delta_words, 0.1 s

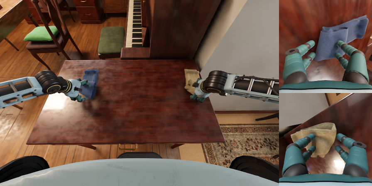R 321 540 344, 17 91 39, -35 43 -83, 52, tips 19 -33 131, 19 35 131, -19 35 131, -19 -35 131. L -308 540 347, 11 91 41, 22 -42 88, 54, tips 19 35 132, 19 -34 131, -19 -37 131, -19 35 131. Base. Head 0 58. Camera 704, 0 85 53, 100 0 0

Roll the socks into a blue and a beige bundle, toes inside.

R down 7 near 1 tipaway 0 close 9t500505500i500495500m500495500r500505500 L down 7 near 1 tipaway 0 close 9t500495500i500505500m500505500r500495500 B500500500
